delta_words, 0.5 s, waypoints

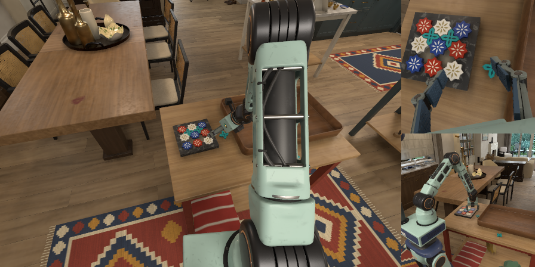R 86 670 590, -33 86 39, 76 0 65, 90. Base. Camera 762, 0 76 65, 100 0 0

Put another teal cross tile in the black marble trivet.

R right 183 down 1 near 49 tipnear 2 cw 25 tipright 1 B500500500
